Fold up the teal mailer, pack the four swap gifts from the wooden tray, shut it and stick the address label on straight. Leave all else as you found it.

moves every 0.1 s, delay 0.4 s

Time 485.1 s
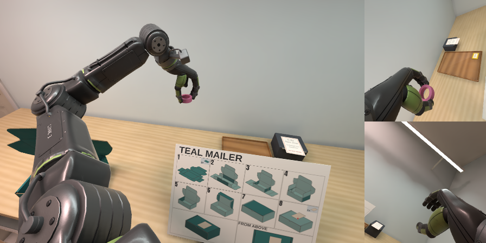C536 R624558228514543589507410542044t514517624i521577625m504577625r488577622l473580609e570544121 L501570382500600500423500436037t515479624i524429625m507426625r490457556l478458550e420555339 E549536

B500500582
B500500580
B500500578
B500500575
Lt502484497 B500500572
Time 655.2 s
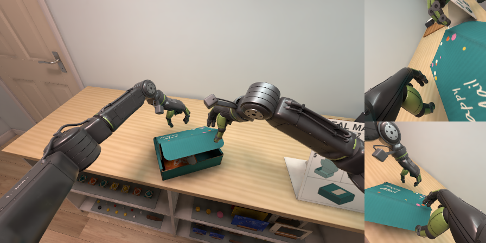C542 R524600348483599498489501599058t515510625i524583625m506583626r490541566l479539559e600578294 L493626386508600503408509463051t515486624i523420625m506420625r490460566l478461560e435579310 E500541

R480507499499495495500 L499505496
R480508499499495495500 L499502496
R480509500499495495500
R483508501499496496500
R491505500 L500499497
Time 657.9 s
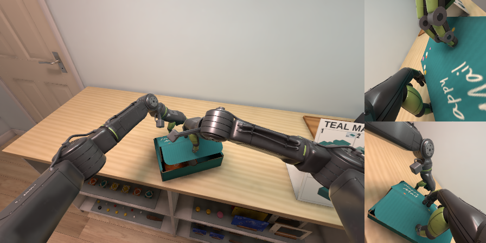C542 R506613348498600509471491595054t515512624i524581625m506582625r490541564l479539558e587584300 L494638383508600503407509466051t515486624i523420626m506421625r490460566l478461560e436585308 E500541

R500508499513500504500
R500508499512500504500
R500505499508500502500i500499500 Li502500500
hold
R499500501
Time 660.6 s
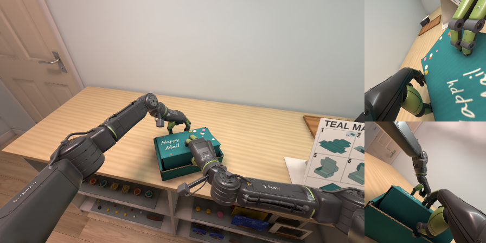C542 R506625346482581557476441577044t515518624i524576625m506577625r490542559l478540553e596602283 L494637383508600503407508465051t515486624i524421626m506421625r490460566l478461560e435584308 E500541

R501500496489500497500t500499500i500502500m500502500 L499497499i501501499
R501501494489500497500t500494500i500505500m500505500r500500501l500500501 L498495501
R502503493489500496500t500492500i500508500m500508500r500500502l500499503 L496492503
R502504493490500497500t500494500i499506500r500500503l500499504 L494489504
R501505494492500497500t500495500i499506500m500506500r500501503l501499504 L493487502500498500500i499499500
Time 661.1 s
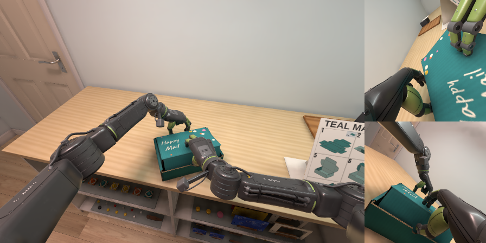C542 R507625344486587546474451584050t515515624i524580625m506580625r490542559l478540553e596600285 L494637383508600503407509465051t515486624i524420626m506421625r490460566l478461560e435584308 E500541

R501507495493500497500i499504500m500504501r500500502e498495505 L492487500500495500500
R501508497493500498500r500500502 L489486498500494500500
R500507498493500498500t500499500l500500502 L488483496500494500500
R499506499495500498500i500498500m499499500r500500502 L487481495500494500500
R499505499497500499500i500497500m500498500r500499501 L487479494500495500500
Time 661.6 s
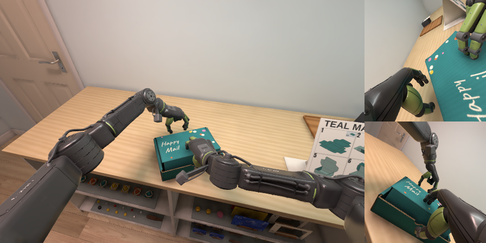C542 R508627341490594532472467590068t515507624i524590625m506591625r490542562l478539557e595596289 L492633385508600503407509465050t515486624i524421625m506421625r490460566l478461560e435582309 E500541

R500505499497501499500m500497500r500499501 L486477492500495500500
R500504499 L486477491500495500500
R500502498499500500500m500496500r500499501 L491485494500497500500
R500501498m500495501 L497494497
Rr500499501
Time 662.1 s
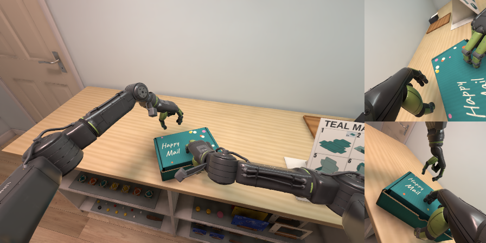C542 R508631340494597522471477593072t515505624i523591625m506593625r490542564l479539560e594595290 L486624383507600504411508455051t515486624i523421625m506421625r490460566l478461560e423580307 E500541

Rm500494500
Rm500494500
hold
hold
Rm500495500
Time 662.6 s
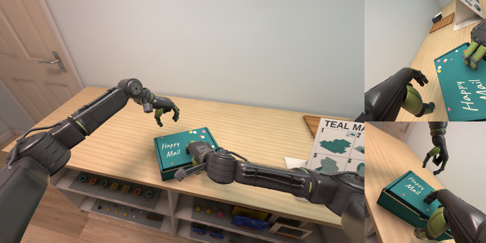C542 R508632340494598521471478593071t515505624i523590625m506592626r490540566l479539560e593595290 L482618381507600504414508450051t515486624i523421625m506421625r490460566l478461560e417578306 E500541

Rm500495500
L501499500
hold
L500499499
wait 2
R500496499 L499486497
R500491499 L497474496e494486501
R500486499m500499500 L497468496
R500484499t500501500i501499500m500499500 L497469496
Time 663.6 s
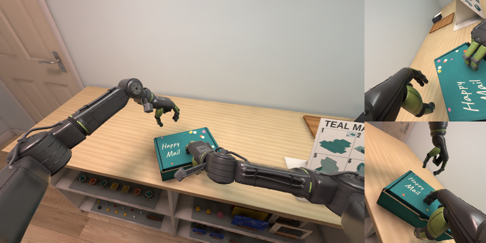C542 R508632340494598521471478593070t515505624i523590625m506590625r490540566l479539560e594595290 L482618382507600504414508450051t515486624i523421625m506421625r490460566l478461560e417578306 E500541

R503480501503501501500t500502500i501497500m500501500 L498468496
R505476504506502503500t500503500i500496500m500499500e506490501 L497467497
R509473508507503504500t500506500m500497499l500500499 L498469497
R513470513507503503500t500504500i500496500m500497500l501500500 L498469497
R517467516506502503500t500508500i500496500m500496500r500500499l500500499 L499469496
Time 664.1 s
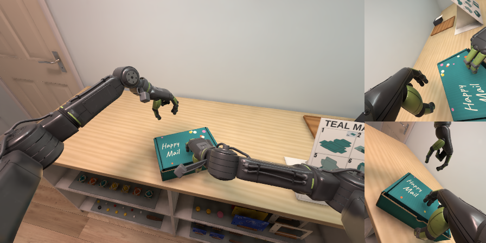C542 R508627340494598520471479594068t515505624i523589625m506586625r490540566l479539560e594593292 L481606380507600504414508450051t515486624i523421625m506421625r490460566l478461560e415572307 E500541

R519464518507502504500t500502500i500496500r499500500l500500501 L499469495
R522464519507503504500t500506500i500496500m500497500l500500499 L499468495
R523466518507503503500t500501500m500498500r500500501l500500501 L498468495
R524468517507502503500t500506500i500497500m500497500r501500500l500500499e516484491 L497468496e502481501
R523472515507502504500t500499500i500500501m500499500l500500501 L497468497
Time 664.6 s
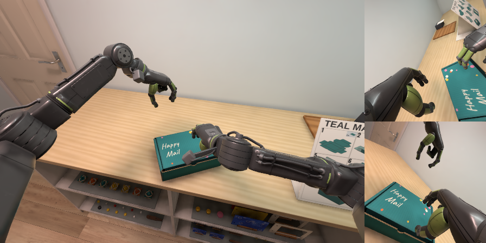C542 R514612346490594532477467591057t515511624i524583625m506583625r490540566l479539559e599587291 L480589379507600504414508450051t515486624i523421625m506421625r490460566l478461560e414564308 E500541

R524475514508503504500t500504500i500498500m500498500r500500499l500500499 L498468498
R525479513509504504500t500499500i500499500m500499500r499500500l501500500 L499471497
R527480512510504505500t500505500i500497500m500498500r500500499 L499481497
R528481510509503505500t499500500i500499500m500499500r500500501l500500501
R530481508509503504500t500505500i500497500m500498500r500500499l500500499 L499499499
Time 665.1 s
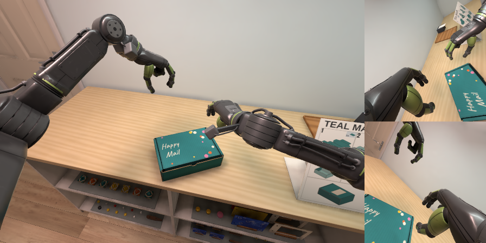C542 R526595357485588545484453587047t515517624i524579625m506579625r490540566l478539559e608580286 L479572378507600504414508450051t515486624i523421625m506421625r490460566l478461560e415555308 E500541

R533480507510503504500t500499500i500499500m500499500r500500501l500500501e517492478
R537480507509504505500i500499500m500498500
R539481507509504505500t500499500i500499500m500499500l500500501
R540483507509503505500m500498500
R541485506509503505500m501500500
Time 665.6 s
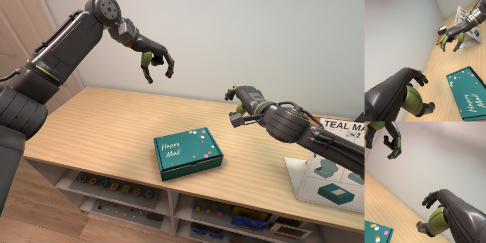C542 R541584364481578560494438579043t515519624i524577626m506577625r490540566l479539559e616578276 L478564377507600504414508450051t515486624i523421625m506421625r490460566l478461560e416551309 E500541

R544486506510504505500t500505499i500497499m500498499r500500499l500500499
R546488506510504504500t500502500i500497500m500498500
R547489504509503504500t500506500i500497500m500497500
R544491502508503504500t501511498i499494499m500494499r500500497l501500498e506495481
R526495500505502503500t500499500i501500500m500499500r500500501l500500501
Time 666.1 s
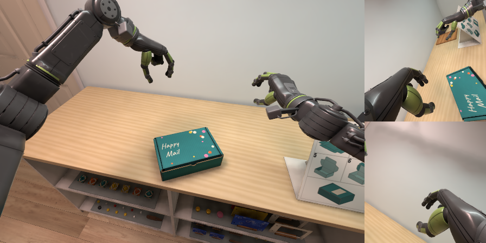C542 R563574369479565573505426567041t515519624i524575626m506575625r490540566l479539560e624574262 L478564377507600504414508450051t515486624i523421625m506421625r490460566l478461560e416550309 E500541

Ri500502500r500500501l500500501
Rm500503501
R498498499
hold
hold
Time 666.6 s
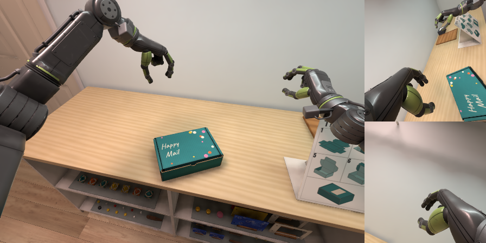C542 R585569372479552583514418555026t516528623i523569625m506570624r490540564l479539558e628571251 L478564378507600504414508450051t515486624i523421625m506421625r490460566l478461560e416550309 E500541

L499498498
R499498499
hold
hold
hold
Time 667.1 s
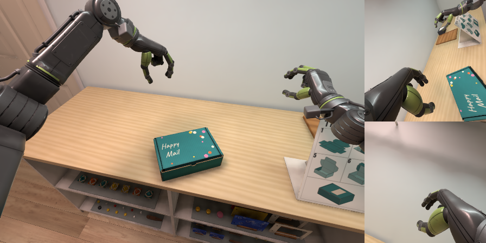C542 R586569372479551583515417554036t515522624i523573625m506572625r490540566l478539560e628571251 L478564378507600504414508450051t515486624i523421625m506421625r490460566l478461560e416551309 E500541

R499498498501500500500 B500499500
B500495500
L499499498 B499490500
B499485500
B498480500
B498475500
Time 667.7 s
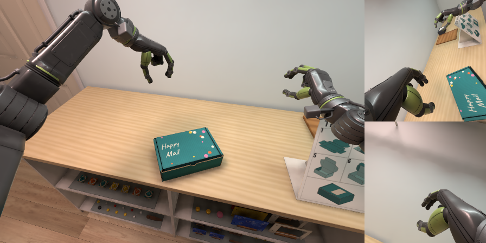C542 R586568372479551584515417554036t515522624i523573625m506572625r490540566l478539560e628572251 L478564378507600504414508450051t515486624i523421625m506421625r490460566l478461560e416550309 E500541

B498471500
B497467500
B497462500
B497458500
B496455500
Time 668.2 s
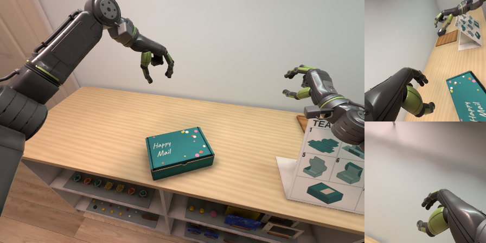C542 R586568372479551584515417554036t515522624i523573625m506572625r490540566l478539560e629572251 L478564377507600504414508450051t515486624i523421625m506421625r490460566l478461560e417551309 E500541

R501500499 B496451500
B496448500
B495446500
B495443500
B495441500
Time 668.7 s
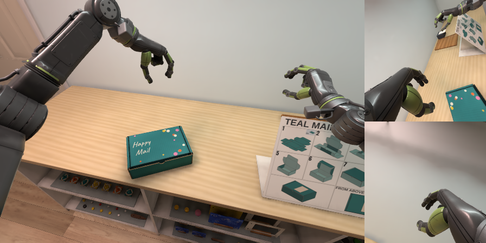C542 R586568372479551584515417554036t515522624i523573625m506572625r490540566l478539560e626572251 L478564377507600504414508450051t515486624i523421625m506421625r490460566l478461560e414551309 E500541

B495440500
B495439500
B495437500
B495437500
B495438500
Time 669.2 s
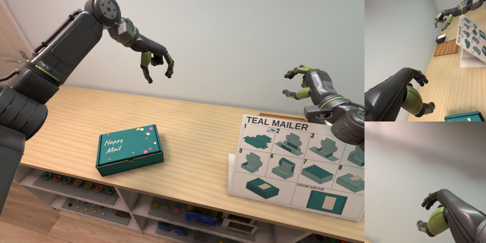C542 R586569372479551584515417554036t515522624i523573625m506572625r490540566l478539560e625572251 L478564377507600504414508450051t515486624i523421625m506421625r490460566l478461560e413551309 E500541

B495439500
B495439500
B495441500
B495443500
B495444500
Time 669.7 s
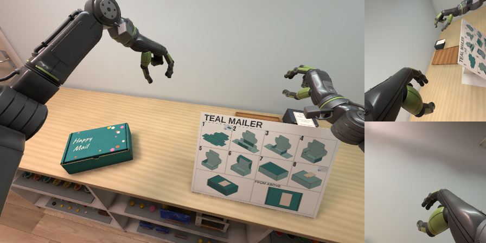C542 R586569372479551584515417554036t515522624i523573625m506572625r490540566l478539560e628572251 L478564377507600504414508450051t515486624i523421625m506421625r490460566l478461560e416551309 E500541

B496447500
B496450500
B496454500
B496457500
B497461500
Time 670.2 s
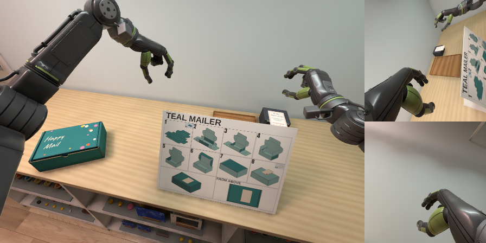C542 R586569372479551584515417554036t515522624i523573625m506572625r490540566l478539560e625572251 L478564377507600504414508450051t515486624i523421625m506421625r490460566l478461560e413551309 E500541

B497465500
B498470500
B498475500
B498479500
B499484500
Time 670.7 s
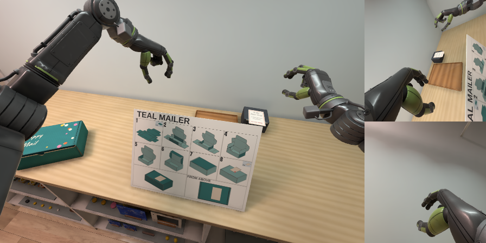C542 R586569372479551584515417554036t515522624i523573625m506572625r490540566l478539560e627572251 L477564377507600504414508450051t515486624i523421625m506421625r490460566l478461560e415551309 E500541

B499489500
B499494500
hold
hold
hold
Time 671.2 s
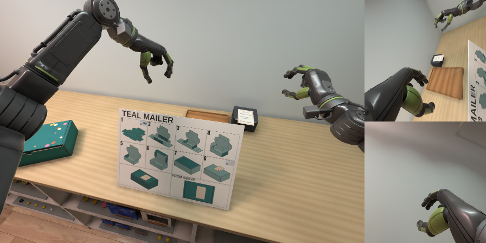C542 R585569372479551584515417554036t515522624i523573625m506572625r490540566l478539560e627572251 L477564377507600504414508450051t515486624i523421625m506421625r490460566l478461560e415551309 E500541

hold
hold
hold
hold
hold
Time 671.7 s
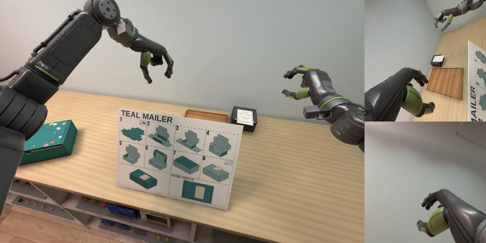C542 R586569372479551584515417554036t515522624i523573625m506572625r490540566l478539560e628572251 L478564377507600504414508450051t515486624i523421625m506421625r490460566l478461560e416551309 E500541

hold
R499515502
R500531505
R500538507
R498537508500501500500
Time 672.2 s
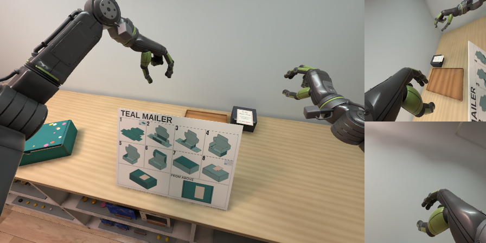C542 R586569372479551584515417554036t515522624i523573625m506572625r490540566l478539560e628572251 L478564377507600504414508450051t515486624i523421625m506421625r490460566l478461560e416551309 E500541

R497536507
R497535506e487530505
R495535506
R492535506
R488536506
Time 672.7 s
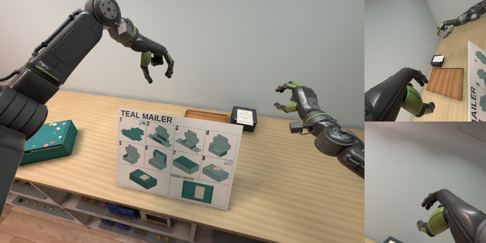C542 R586586376479551584515417554036t515522624i523573625m506572625r490540566l478539560e625583253 L478564377507600504414508450051t515486624i523421625m506421625r490460566l478461560e416551309 E500541

R485537507e473536505
R484535507
R485532506
R486529505
R487525504
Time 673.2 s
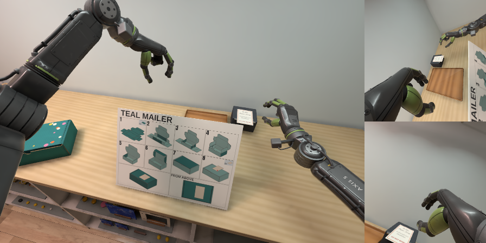C542 R583604379479551584515417554036t515522624i523573625m506572625r490540566l478539560e615601255 L478564377507600504414508450051t515486624i523421625m506421625r490460566l478461560e416550309 E500541

R490520504
R492518504
R493517503e441527505
R493514503
R494509504
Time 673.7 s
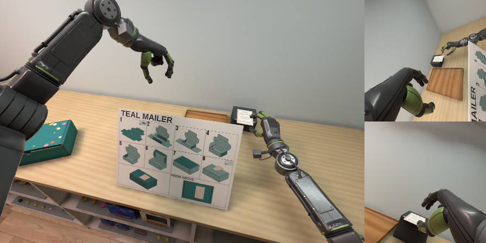C542 R576622383479551584515417554036t515522624i523573625m506572625r490540566l478539560e597619256 L478564377507600504414508450051t515486624i523421625m506421625r490460566l478461560e416551308 E500541

R495508503
R497504500
R499500499
hold
hold
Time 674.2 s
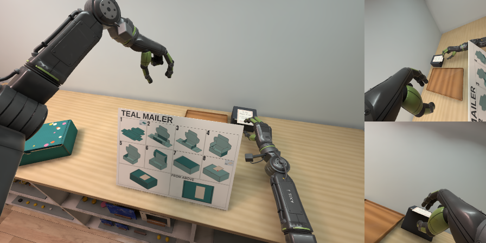C542 R572632386479551584515417554036t515522624i523573625m506572625r490540566l478539560e573631258 L478564377507600504414508450051t515486624i523421625m506421625r490460566l478461560e417550308 E500541

R502498507i500501500
R505499515t500505500i500499500m500498500l500500499
R505499517t500503500i500497500m500497500l501500500 L500499499
R503499514t500505499i500498500
R502498510t500501500i500497500m500497500
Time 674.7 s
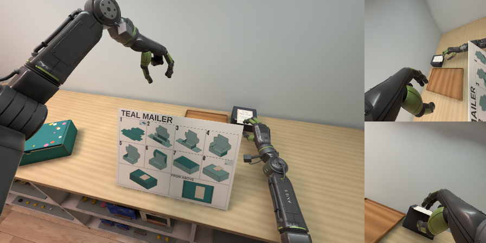C542 R572633387480551584515417554036t515522624i523573625m506572625r490540566l478539560e570631259 L478564377507600504414508450051t515486624i523421625m506421625r490460566l478461560e416550309 E500541

R502498507t500503500i500499500
R502499505t501509498i500496499m500496498r500501498l500500498
R501498503t500501500i500499500m500499500r499500500l499500500
R500498501t500506498i500496499m500496499r500500499l500500499
Rt499497501i500501501m500501501r500500501l500500501
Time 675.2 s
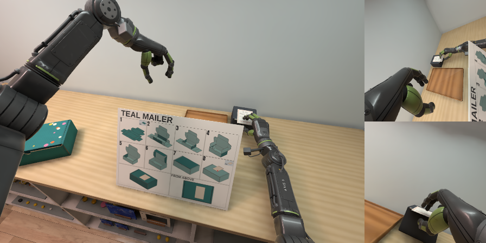C542 R574633394479551584515417554028t515526624i523570625m506569625r490540566l479539559e567628267 L478564377507600504414508450051t515486624i523421625m506421625r490460566l478461560e417550308 E500541

Rt500506499i500497500m500497499r500500499l501500499
Rt500497501i500502500m500501500r500500501l500500501
Rt500504499i500497499m500496499r500500499l500500499
Rt500500501i500497500m500497501r500500501l500500501
Ri500498501
Ri500498501m500497501
Ri500497501
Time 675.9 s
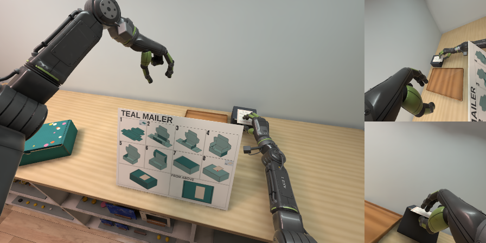C542 R574633396480551584515417554018t515533623i523566625m506565624r490540565l479539559e566627270 L478564377507600504414508450051t515486624i523421625m506421625r490460566l478461560e416550308 E500541

Rt500503499i500498499m500498499
Rt501511497i499494498m500495498r500500497l500500498
Rt500501500i500498500m500499500r500500499l501500500
Rt500504499i500496499m500497499r500500499l500500499
Rt501509497i500494498m499495498r500501498l500501498
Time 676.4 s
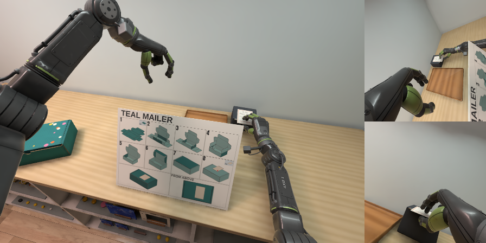C542 R574633396480551584515417554014t515533624i523563626m506561625r490540566l479539559e566627270 L478564377507600504414508450051t515486624i523421625m506421625r490460566l478461560e416550308 E500541

Rt501515494i499492497m499492496r500500497l501500497
Rt501512495m499492497r500500497l501501497
R500500499t501509497i499496499m500491497r500500497
Ri499495499r500500497l500500498
Rl500500498
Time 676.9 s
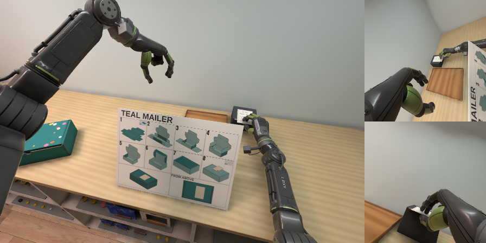C542 R574633396480551584515417554003t516540622i523557624m506558624r490540564l479539558e566627270 L478564377507600504414508450051t515486624i523421625m506421625r490460566l478461560e417550308 E500541

Rt501510496i499494498m499490496r500501497l500500498
Rt501511496l500501498
Rl500501498
Rr499501498
R500500500l500501499
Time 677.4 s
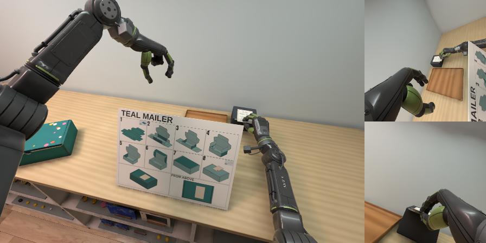C542 R574632396480550584515417553000t516543622i523555624m507557625r490540560l479540554e566627270 L478564377507600504414508450051t515486624i523421625m506421625r490460566l478461560e417550309 E500541

R500498500r500501499
R500496500r500501499
R500494501
R500492501
R500491501
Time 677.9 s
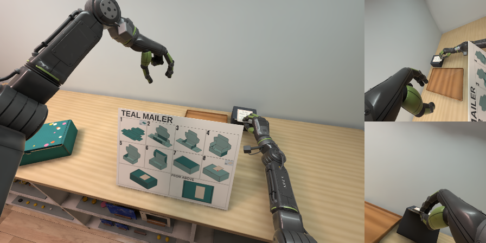C542 R574632396480550584515417553000t516543622i523554624m506557625r490542556l478541551e567627270 L478564377507600504414508450051t515486624i523421625m506421625r490460566l478461560e417550309 E500541

R500490501t500505498i500496499m500496498r500501500
R500488501t500506498i499495499m500496498
R501488501t500505498
R501489502t500506498
R501489503t500507498e504496505
